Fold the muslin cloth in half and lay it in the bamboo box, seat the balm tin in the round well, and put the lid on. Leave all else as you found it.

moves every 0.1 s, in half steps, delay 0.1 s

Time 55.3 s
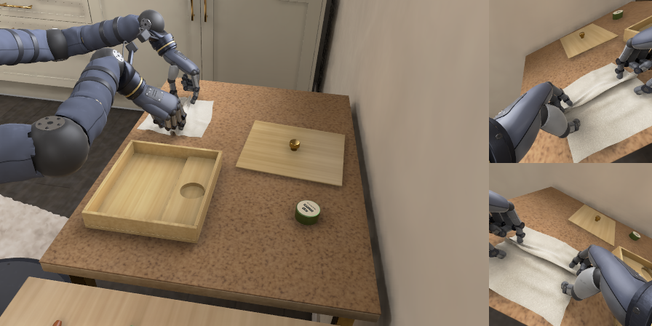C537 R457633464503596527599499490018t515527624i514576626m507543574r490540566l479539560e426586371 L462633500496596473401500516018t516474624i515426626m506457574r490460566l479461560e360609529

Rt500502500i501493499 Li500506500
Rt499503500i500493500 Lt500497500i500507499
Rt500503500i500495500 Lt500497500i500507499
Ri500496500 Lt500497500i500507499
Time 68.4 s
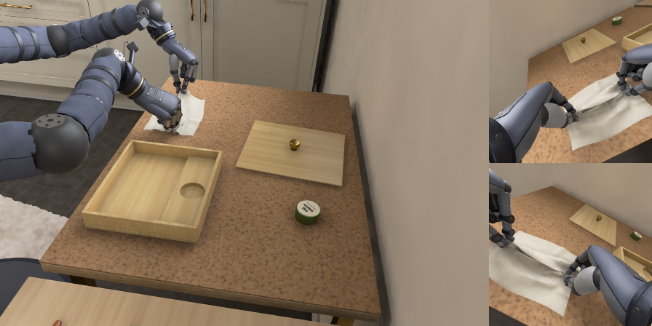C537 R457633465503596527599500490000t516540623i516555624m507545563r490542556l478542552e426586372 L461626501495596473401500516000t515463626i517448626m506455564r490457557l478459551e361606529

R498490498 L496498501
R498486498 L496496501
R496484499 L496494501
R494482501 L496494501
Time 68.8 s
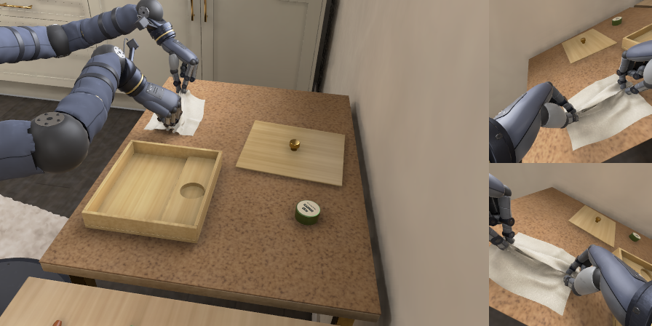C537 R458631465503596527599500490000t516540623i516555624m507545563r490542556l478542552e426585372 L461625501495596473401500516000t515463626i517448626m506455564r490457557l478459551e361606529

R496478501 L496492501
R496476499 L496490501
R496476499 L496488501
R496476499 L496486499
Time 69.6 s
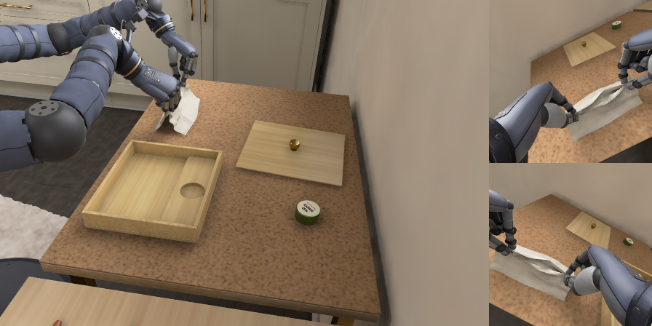C537 R457620465503596527599500490000t516540623i516555624m507545563r490542556l478542552e425580372 L461620501495596473401500516000t515463626i517448626m506455564r490457557l478459551e362604529

R492472501e495476507 L494478499
R492472499e495472505 L492476501
R492472499e495482507 L492474501
R492474499 L492474499
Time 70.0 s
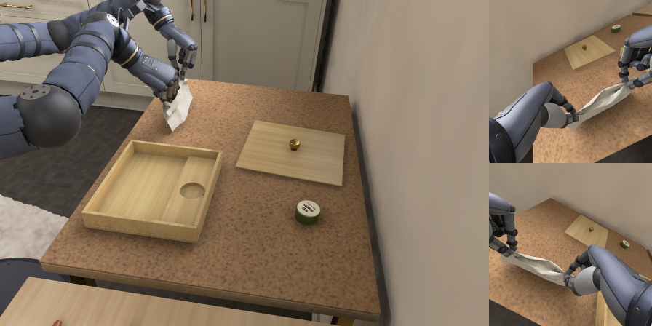C537 R456614465503596527599500490000t516540623i516555624m507545563r490542556l478542552e425573372 L461614501495596473401500517000t515463626i517448626m506455564r490457557l478459551e363602529

R492478499 L494474499
R492480499 L494476501
R492482501 L492480501
R492486501 L492482499
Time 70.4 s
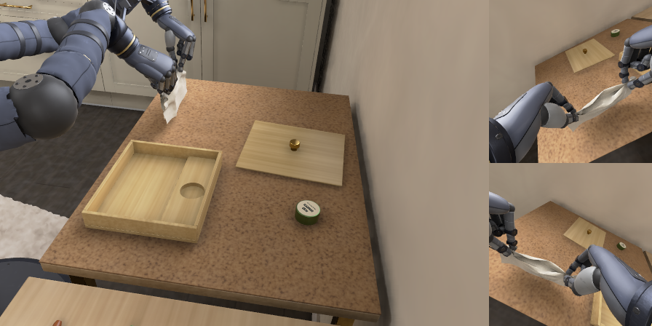C537 R456608465503596527599500490000t516540623i516555624m507545563r490542556l478542552e424569373 L460609501495596473401500516000t515463626i517448626m506455564r490457557l478459551e364600529

R492488499 L494486501
R494490499 L496490501
hold
hold
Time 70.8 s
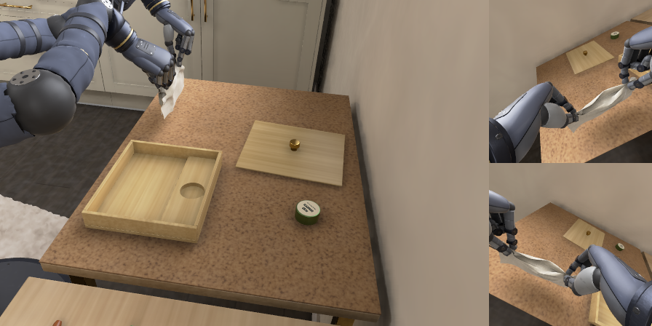C537 R455605465503596527599500490000t516540623i516555624m507545563r490542556l478542552e423568373 L459605501495596473401500516000t515463626i517448626m506455564r490457557l478459551e365599529

L496500501
hold
hold
hold
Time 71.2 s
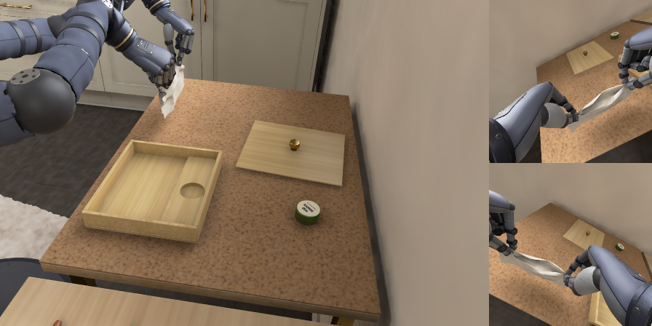C537 R455605465503596527599500490000t516540623i516555624m507545563r490542556l478542552e423568373 L459605501495596473401500516000t515463626i517448626m506455564r490457557l478459551e365599529

R494500499 L496500499
hold
hold
hold
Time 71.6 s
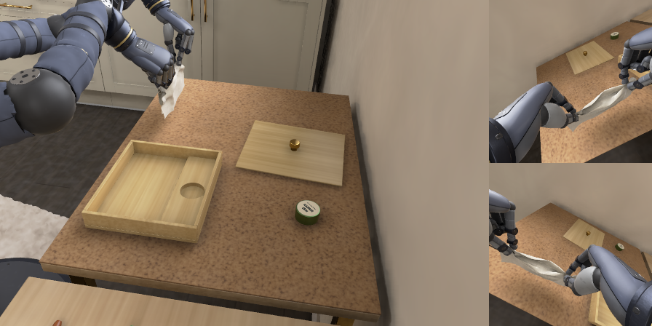C537 R455605465503596527599500490000t516540623i516555624m507545563r490542556l478542552e423568373 L459605501495596473401500516000t515463626i517448626m506455564r490457557l478459551e365599529

hold
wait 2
R496500499 L496500499
R493500493e500500498 L495498493
R490498485e503498490 L492498487
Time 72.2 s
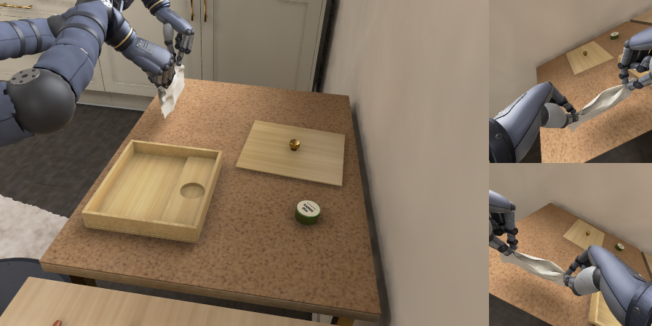C537 R455605465503596527599500490000t516540623i516555624m507545563r490542556l478542552e423568373 L459605501495596473401500516000t515463626i517448626m506455564r490457557l478459551e365599529

R487496479e504498485 L487498479
R487498475e506498483 L487496477
R485500474e507504479 L487496475
R485500474e507508479 L487496473
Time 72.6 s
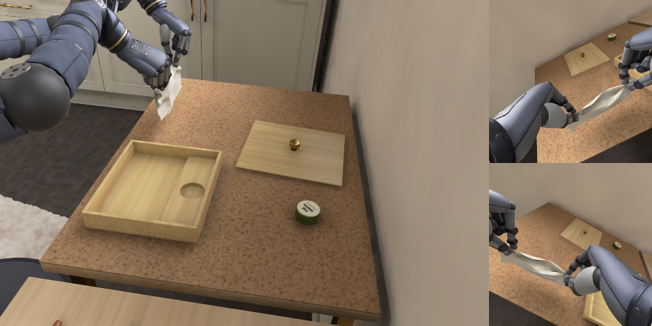C537 R453604460503596527599500490000t516540623i516555624m507545563r490542556l478542552e424564369 L457604496495596473401500516000t515463626i517448626m506455564r490457557l478459551e365599529

R484498470 L484498470
R484494468 L484496468
R483496464 L482496466e527500487
R481498462 L481496462
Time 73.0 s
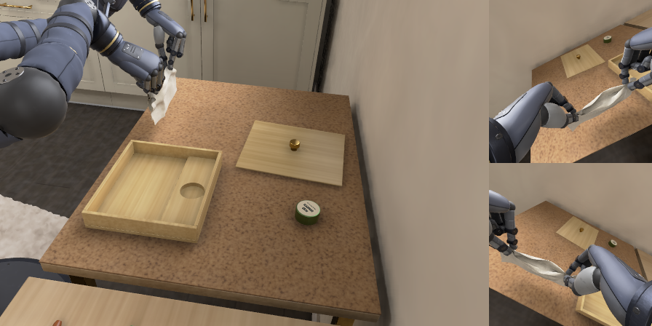C537 R450603453503596527599500490000t516540623i516555624m507545563r490542556l478542552e425562362 L455603489495596473401500516000t515463626i517448626m506455564r490457557l478459551e365599530

R481496460 L481496460
R481496458 L481498458
R480498456 L481498458
R478498456 L480498456
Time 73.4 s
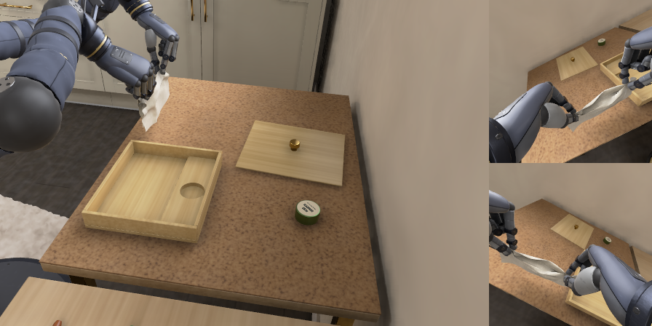C537 R447602444503596527599500490000t516540623i516555624m507545563r490542556l478542552e427562354 L451603480495596473401500516000t515463626i517448626m506455564r490457557l478459551e365599529

R478498456 L480498454
R478498456 L480498454
R480500454e502508455 L480498454
R480500452 L478500454
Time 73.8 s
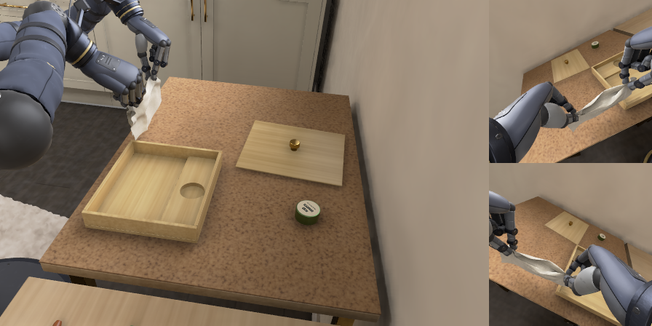C537 R443602434503596527599500490000t516540623i516555624m507545563r490542556l478542552e427562345 L448602470495596473401500516000t515463626i517448626m506455564r490457557l478459551e367599528

R478500452 L478500452
R478500452 L478500452
R478502452 L480500450
R476504451 L479500446
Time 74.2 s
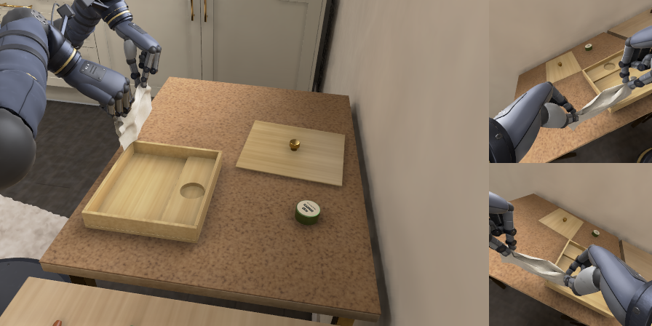C537 R439602423503596527599500490000t516540623i516555624m507545563r490542556l478542552e427562335 L443602459495596473401500516000t515463626i517448626m506455564r490457557l478459551e371600526

R475504449 L477500446
R475502449e491514447 L475502449
R476504451e489512447 L477504448
R476506453 L480504450
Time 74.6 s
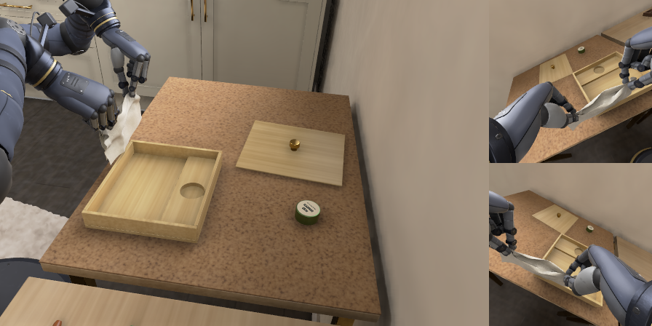C537 R435603411503596527599500490000t516540623i516555624m507545563r490542556l478542552e425562324 L439603448495596473401500516000t515463626i517448626m506455564r490457557l478459551e377600523

R480506452 L480504450
R482506454 L482506452
R483506460 L485506458
R485506464 L487506461
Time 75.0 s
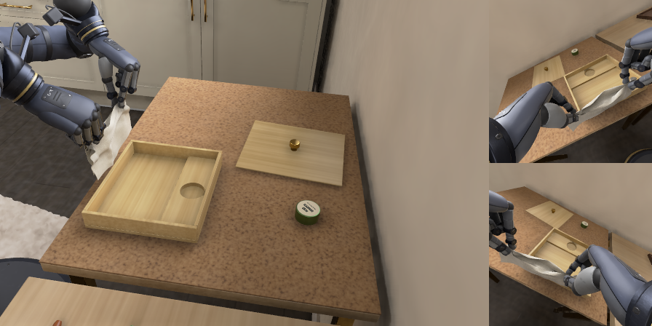C537 R432604400503596527599500490000t516540623i516555624m507545563r490542556l478542552e421564313 L436604437495596473401500516000t515463626i517448626m506455564r490457557l478459551e383600518

R488508469 L490506465
R491510473 L492508469
R491512475 L493514473
R491514479 L493516477
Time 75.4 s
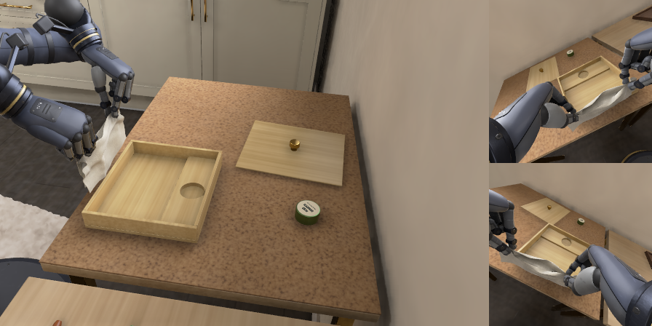C537 R430606393503596527599500490000t516540623i516555624m507545563r490542556l478542552e418566305 L435605429495596473401500516000t515463626i517448626m506455564r490457557l478459551e388601513

R494516481 L493518479
R496518482 L494518481
R498516486 L498516482
R502514488 L504514483
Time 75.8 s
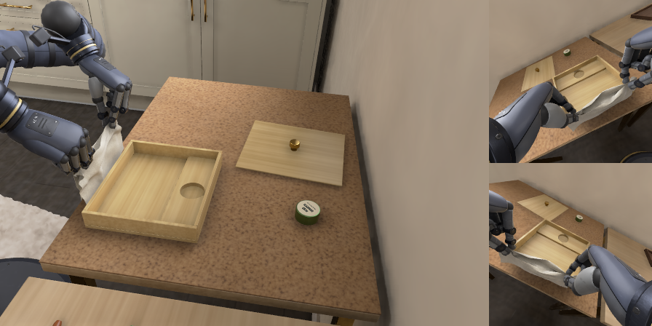C537 R430609389503596527599500490000t516540623i516555624m507545563r490542556l478542552e416569299 L434609425495596473401500516000t515463626i517448626m506455564r490457557l478459551e390603510

R511512491 L511512489
R517510494 L515510492
R520510499 L520510495
R522508501 L522510497
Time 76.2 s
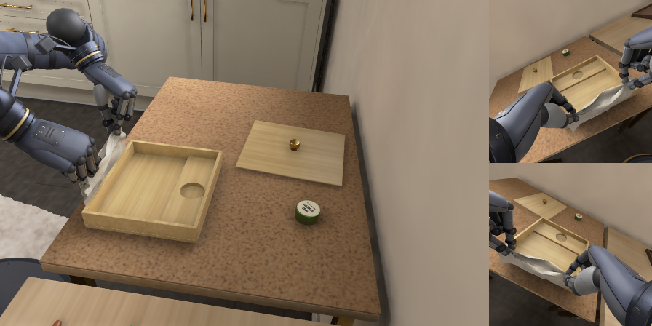C537 R434612386502596527600500490000t516540623i516555624m507545563r490542556l478542552e414572296 L438612423495596473401500516000t515463626i517448626m506455564r490457557l478459551e392604508

R524508501 L524510499
R522510501 L526508499
R522510499 L526510497
R522512499 L524512497e507502491
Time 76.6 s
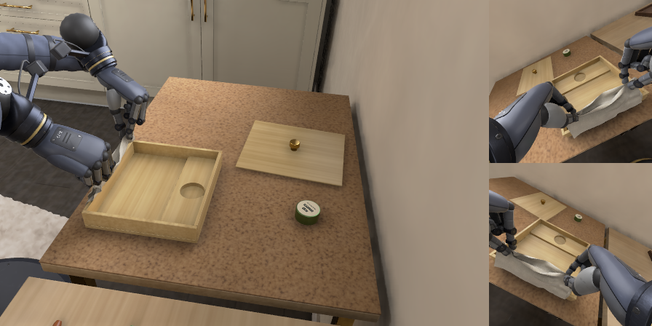C537 R440614386502596527599500490000t516540623i516555624m507545563r490542556l478542552e413575295 L444614422495596473401500516000t515463626i517448626m506455564r490457557l478459551e393605507

R522514499 L522514497e508504487
R520514499 L522514497e508510485
R520516499 L520516495
R520518497 L520518497
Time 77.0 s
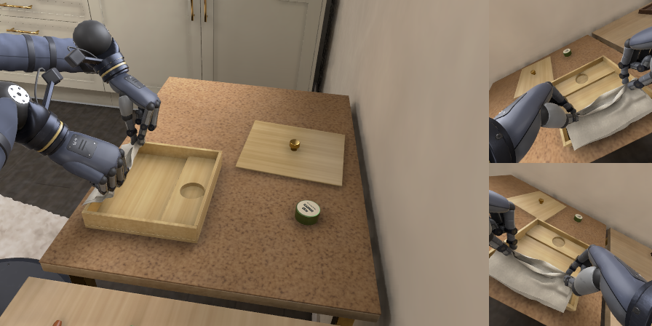C537 R445617386502596527599500490000t516540623i516555624m507545563r490542556l478542552e413577294 L450617422495596473401500516000t515463626i517448626m506455564r490457557l478459551e394606505

R520518495 L520518497
R518516498 L518518498
R516516498 L516516496
R514516498 L514516496
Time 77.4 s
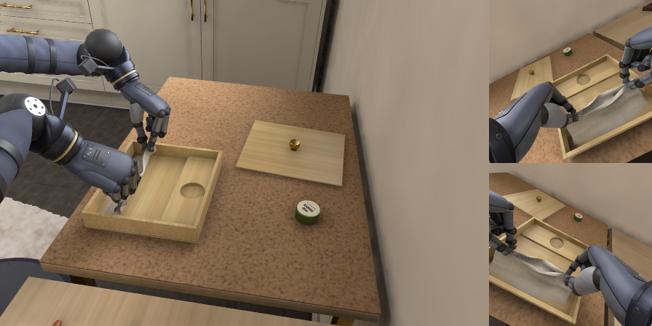C537 R450621385502596527599500490000t516540623i516555624m507545563r490542556l478542552e413580293 L455621421495596473401500516000t515463626i517448626m506455564r490457557l478459551e394608504

R512514498 L514514496
R512512500 L514512496
R512512500 L512512498
R510512499 L510510499
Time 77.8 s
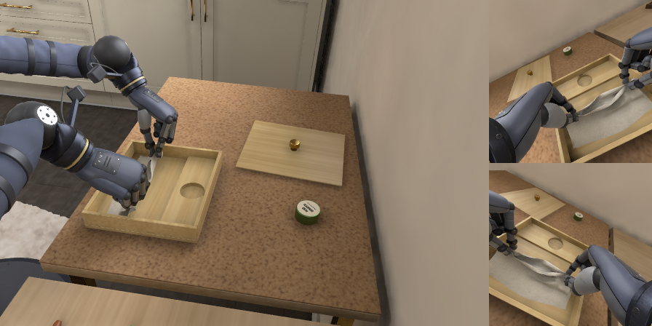C537 R454624385502596527599500490000t516540623i516555624m507545563r490542556l478542552e413582293 L459624421495596473401500516000t515463626i517448626m506455564r490457557l478459551e395609502

R508510499 L508510499
R506510499 L508510499
R506510501 L506510497
R506508499 L506508497
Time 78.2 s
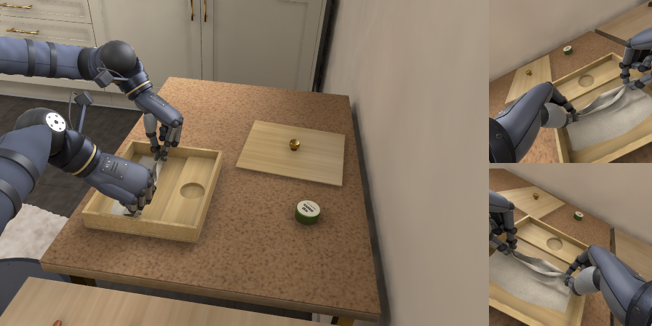C537 R457626384502596527599500490000t516540623i516555624m507545563r490542556l478542552e413583293 L461626421495596473401500516000t515463626i517448626m506455564r490457557l478459551e395610501

R504508499 L504506498
R504506499 L504506498
R504506499 L504506499
R502506500 L502504500
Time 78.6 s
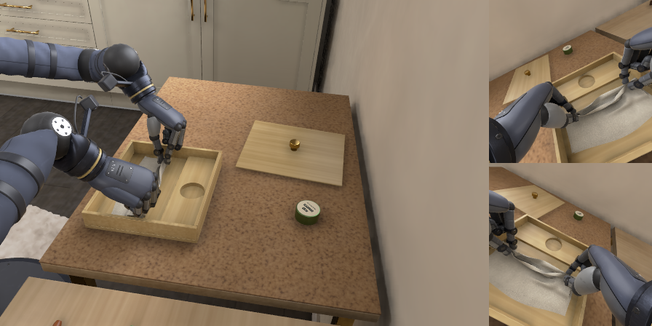C537 R458627384503596527599500490000t516540623i516555624m507545563r490542556l478542552e413584293 L463627420495596473401500516000t515463626i517448626m506455564r490457557l478459551e396611500

R502504502 L502504500
R500502502
R498502500 L498502500
hold
hold
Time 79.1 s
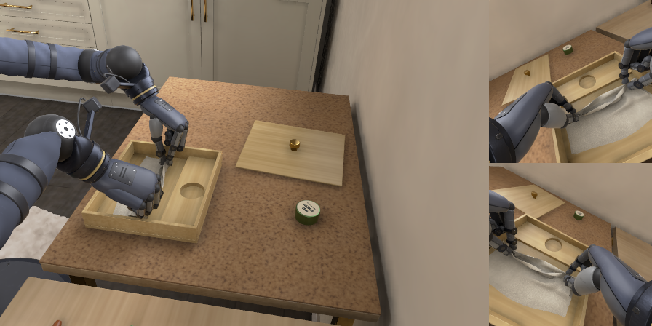C537 R459628384503596527599500490000t516540623i516555624m507545563r490542556l478542552e413584293 L464628420495596473401500516000t515463626i517448626m506455564r490457557l478459551e396611500

hold
hold
hold
R496500502
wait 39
Rr499500500 L498502498l500500501
R498502502t500498500i500501500m500500502r500499502l501499502 L498504498t500492497i500504498m500501503r500500502
Rt499491502i499507501m500499507r500499504l500499503 Lt500503498i499492500m500500506r500501503l501501503
R498502500t500487502i499511501m499499509r500498507l500499505 L498502500t500510498i498483501m500499507r500501505l501502504
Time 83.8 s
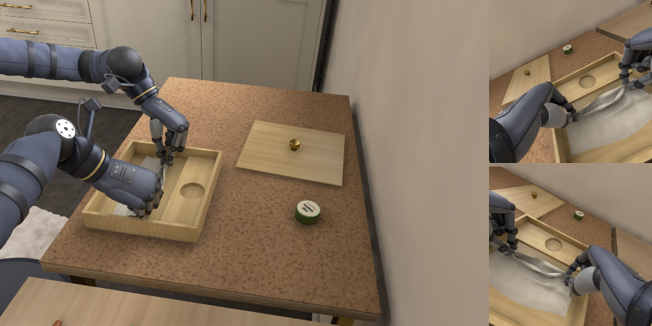C537 R460628384503596527599500490000t516540623i516555624m507545564r490542557l478542552e413584293 L464628420495596473401500516000t515463626i517448626m506456564r490457557l478459552e396611500

R502502500t500489501m499499507r500499504l500499503 L502502500t500511499i499484499m500500506r500501504
R506502499m500500505l500499502 L506500497i499490499m500500502
R510500501m500500502r500500502l500500502 L510500497t500503500i500498499m500500502r500500502l500500502
R514500500 L514500496m500500502r500500502
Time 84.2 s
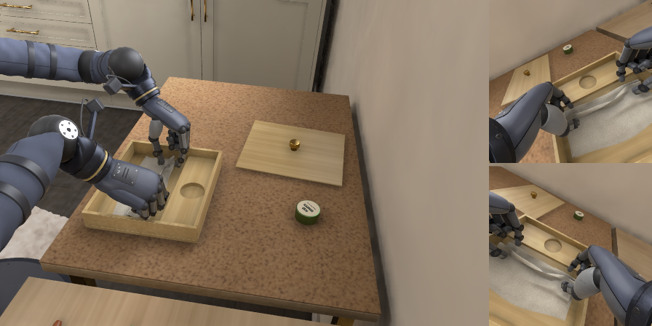C537 R461628384503596527599500490012t515527624i516566625m506543573r490540563l478540556e413585293 L465629420495596473401500516013t515473624i515433625m507456572r490459562l479461556e396611499

R516500498r500500502 L516500496r500500502l500500502
R514500498r500500502l501500501 L516500496m500501501l500500502
R510500497 L512500498r500501501
R508500497 L508500501r500501501l501500501
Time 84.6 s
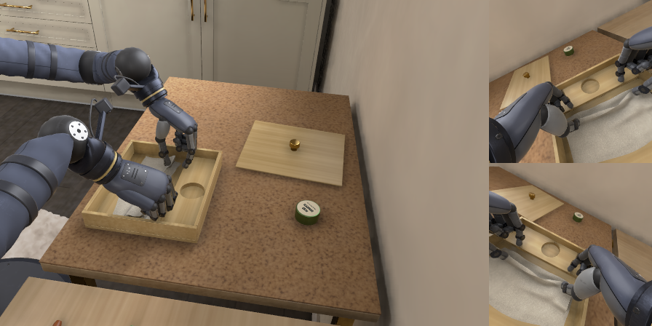C537 R465628384502596527599500490013t515527624i515566625m506543574r490540565l478540558e413585294 L469628419495596473401500516014t515473624i515433625m507456574r490459564l478461558e398610497

R504498498l500499501 L504498501
R500496498 L500494502r500501501
R499490496 L500490502
R498486496 L500486502
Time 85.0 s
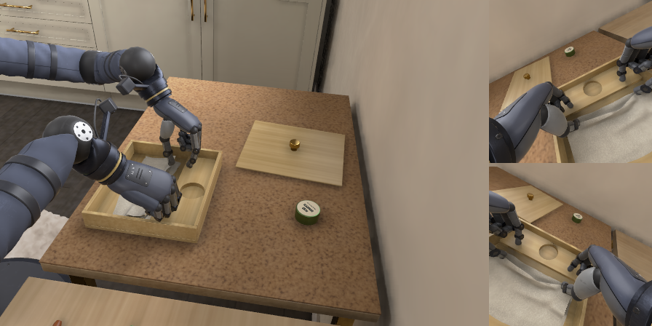C537 R466628383502596527599500490013t515527624i515566625m506543574r490540566l479539559e413585293 L471628419495596473401500516013t515473624i515433625m507456574r490460566l479461559e398610497

R498480496 L498480502
R496476497e510486515 L498476502
R496474499 L496472502
R496472499 L495470505
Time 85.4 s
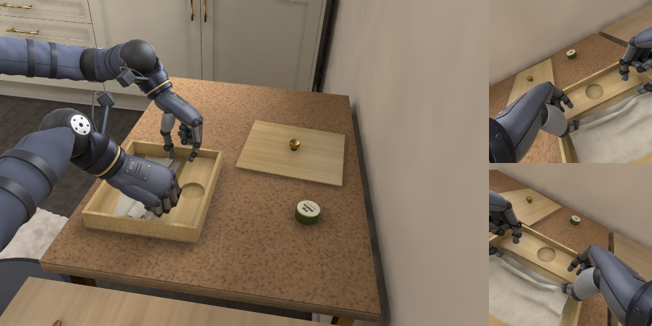C537 R467623382503596527599500490013t515527624i515566625m506543574r490540566l478539560e413582293 L472624420495596473401500516013t515473624i515433625m507456574r490460566l479461559e399608496

R494472499 L495468505
R494472499 L495472505
R496482499 L497482504
hold
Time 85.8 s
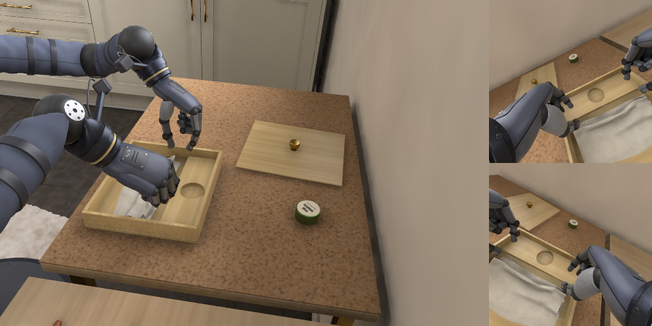C537 R466617382503596527599500490013t515527624i515566625m506543574r490540566l478539560e412579292 L471617421495596473401500516013t515473624i515433625m507456574r490460566l479461559e400604496

R496500501
hold
B501500500
B510500500
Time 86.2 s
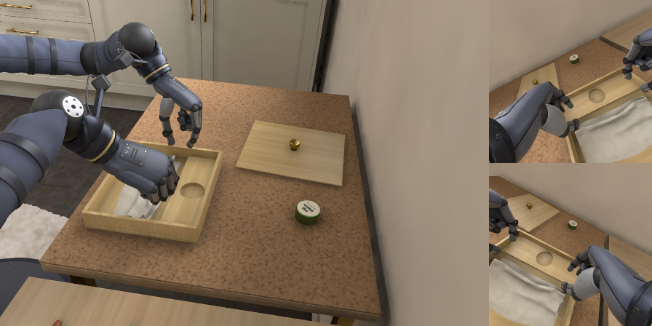C537 R466616381503596527599500490013t515527624i515566625m506543574r490540566l478539560e412579292 L471616421495596473401500516013t515473624i515433625m507456574r490460566l479461559e400604496

B525500500
B538500500
B543500500
B540500501
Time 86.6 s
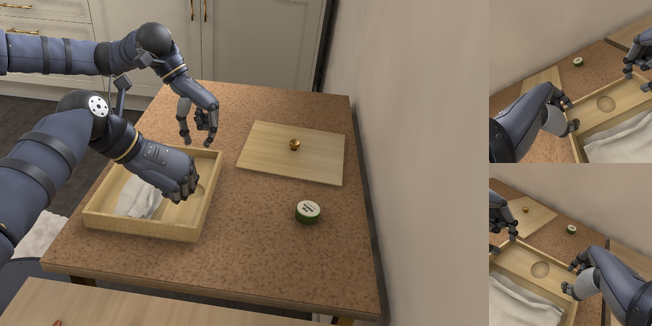C537 R477616383503596527599500490013t515527624i515566625m506543574r490540566l478539560e422579294 L482616423496596473401500517013t515473624i515433625m507456574r490460566l479461559e411604498

B530500501
B515500500
hold
hold
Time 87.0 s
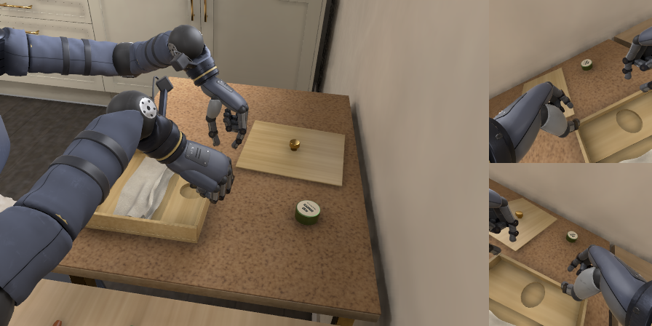C537 R491618385501596527599502490013t515527624i515566625m506543574r490540566l478539560e436580298 L496618425494596472401498516013t515473624i515433625m507456574r490460566l479461559e424604498

hold
hold
hold
hold
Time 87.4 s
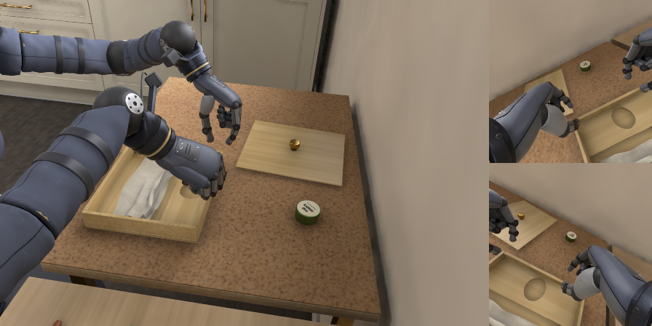C537 R488616385503596527599500490013t515527624i515566625m506543574r490540566l478539560e436580297 L493616424496596473401500516013t515473624i515433625m507456574r490460566l479461559e424604498

hold
hold
hold
hold
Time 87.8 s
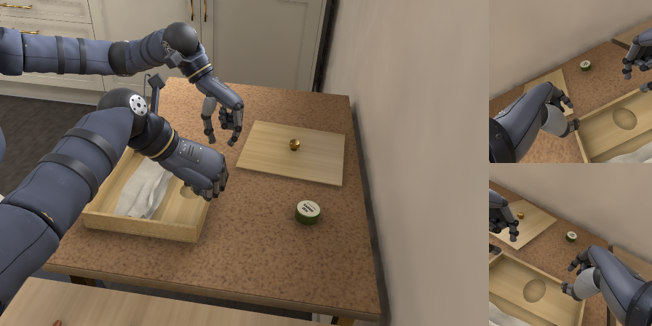C537 R488616385503596527599500490013t515527624i515566625m506543574r490540566l478539560e436580297 L493616424495596473401500517013t515473624i515433625m507456574r490460566l479461559e424604498

Rt499497501i500505501m500500503
Rt499486502i501515502m499503519
Rt500473502i504528502m498524542
Rt501470499i505531498m499547545
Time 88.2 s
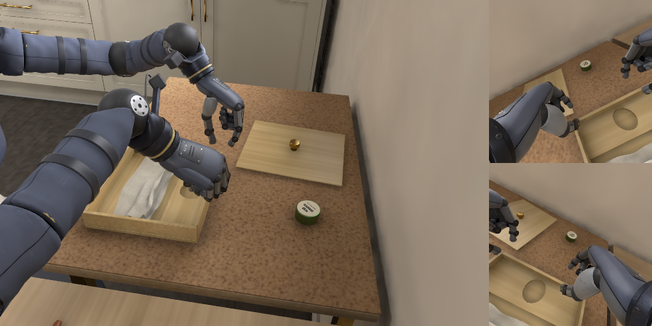C537 R488616385503596527599500490028t514518626i516577627m506544587r490540566l478539560e436580297 L493616424495596473401500516013t515473624i515433625m507456574r490460566l479461559e424604498

Rt501475497i506522497m501558529
Rt500486497i505512497m502534509
Rm502519500
hold
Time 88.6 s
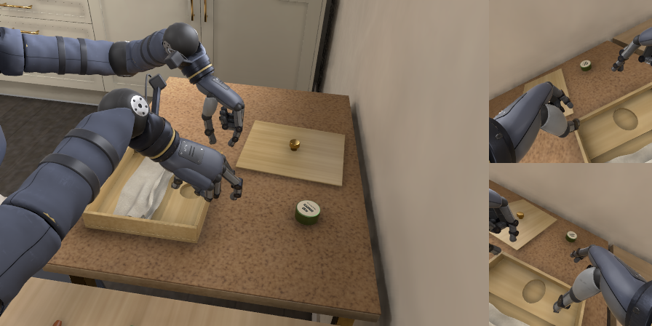C537 R488616385503596527599500490096t515489623i523606624m506600626r490540566l478539560e436580297 L494616424495596473401500516013t515473624i515433625m507456574r490460566l479461559e424604498

Rm500505499
Lt500503501i500495502m499500504
Lt499514502i501484503m499497519
Lt500528501i504473501m498476541
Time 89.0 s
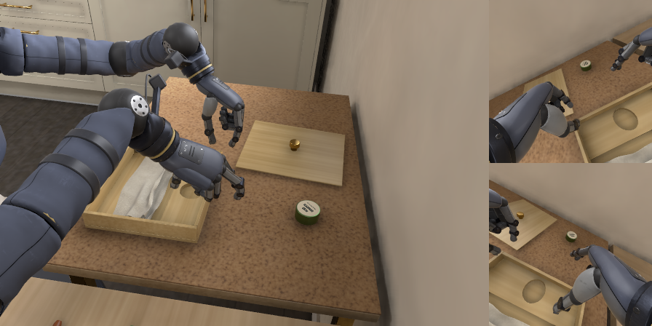C537 R488616385503596527599500490096t515488623i524606624m506606625r490540566l478539560e436580297 L494616424495596473401500516017t515475625i515429626m506457577r490460566l479461559e424604498

Lt500533498i504471498m499453545
Lt501525497i506478497m501445529
Li505489497m502464508
Li504496499m501480500
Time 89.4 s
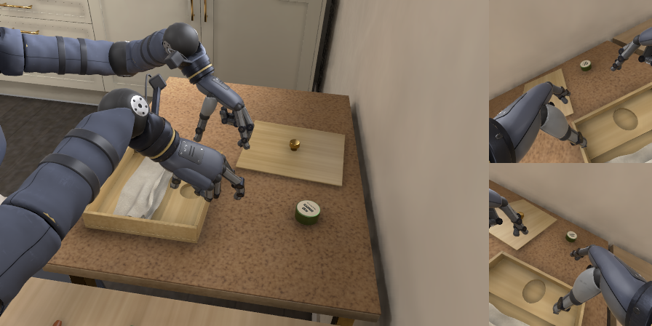C537 R488616385503596527599500490096t515488623i524606624m506606625r490540566l478539560e436580297 L494616424495596473401500516093t515510624i521397625m505406626r490460566l479461559e424604498

hold
Lt500501500
Rt500505501i500498501m500498500 Lt500496501i500502501m500502500
R504500501500498500500t500515501i500490501m500489500 L504498501t500486501i500511501m500511500
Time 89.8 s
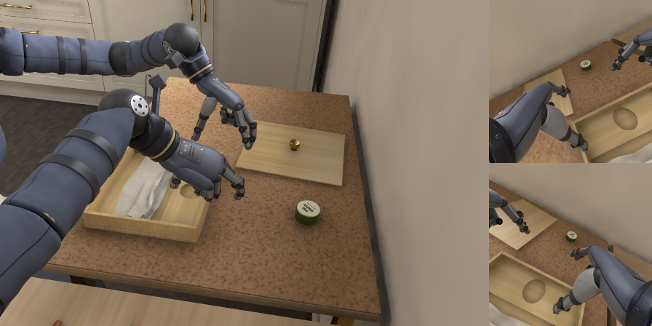C537 R488616385503596527599500490096t515488623i524606624m506606625r490540566l478539560e436580297 L494616424495596473401500516096t515512623i524395624m506394625r490460566l479461559e424604498

R510500503498496500500t500514501i500488501m500487500 L511496505502500500500t500487501i500511501m500512500
R518500502496494499500t500506500i500489500m500488500 L515496508504500499500t500489501i500511500m500512500
R523500503496492499500t500503500i500496500m500495500 L520496512504500499500i500510500m500512500
R527500505496490499500i500497500m500498500 L524494513504498499500i500510500m500512500
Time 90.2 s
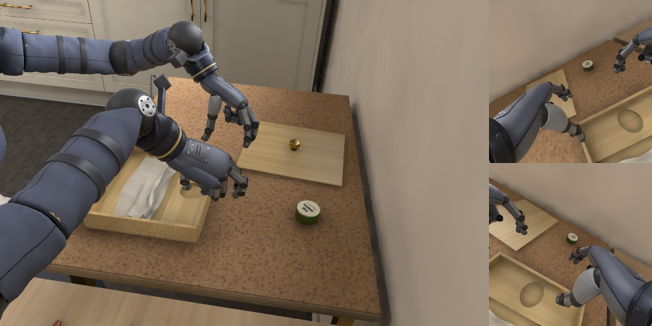C537 R491616385502597525600499493076t515501624i524593625m506592625r490540566l478539560e437580298 L496616426495597474401500517073t516497627i524409626m506408625r490460566l479461559e425603497

R531500504494488499500m500499500 L526492513506498499500t499498498i500509500m500505500
R535500504494488499500 L530494514508500499500t499493499i500503500m500505500
R537500503494486499500 L532494516508500497500t500491500i500503500
R541500503492484497500 L535492520508498497500t500497500i500503499m500505499
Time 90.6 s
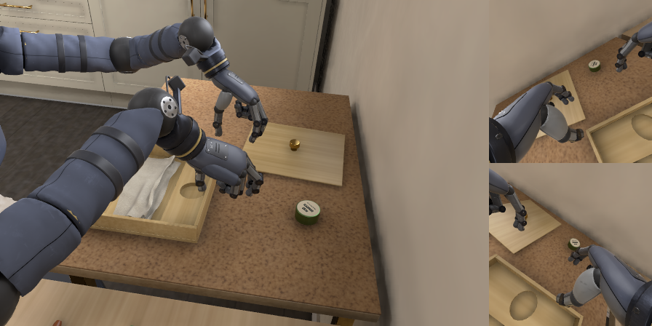C537 R498617386500598521600499503073t515503624i524591625m506591625r490540566l478539560e439580301 L503614429496598479401499516059t515492625i524418626m506418625r490460566l479461559e427600495

R543500505492484497500 L535494520508498499500i500501500m501501500
R545500504492484497500 L537494517508498499500t500497500i500502500m500502500
R547500504492482497500e513494523 L539496519510498497500t501486498i500506499m500506499r500499498l500500498
R547500504492482497500e513492525 L539496519510500497500t500497500i500499500m500499500r500499500l500500501
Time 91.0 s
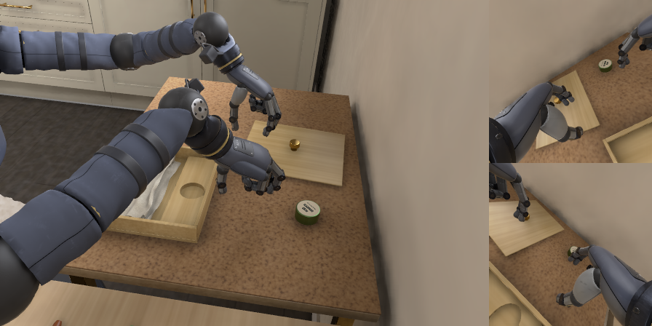C537 R508617387500599514599498516073t515503624i524591625m506591625r490540566l478539560e442580306 L511613434497599485401499515052t515488625i524421626m506421625r490460566l479461559e429596491

R547500504492482497500 L539496519510498499500i500497500l500500501
R549502504492480497500 L539498519510498499500r500500501
R551504502492480497500 L539498519510498497500
R553504501492484497500 L539500519508498497500
